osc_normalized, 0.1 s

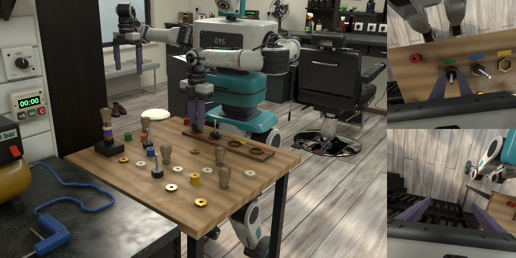R 256 -421 180, 0 0 -100, 0 100 0, 128. L 346 33 44, 0 0 -100, 7 100 0, 31. Base. Camera 1379 803 542, -74 -56 -37, -61 80 0

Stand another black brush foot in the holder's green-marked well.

[0.000, 0.000, 0.000, 0.000, 0.000, 0.000, -1.00, 0.002, -0.003, -0.004, 0.000, 0.000, 0.000, 0.99, 0.000, 0.000, 0.000]
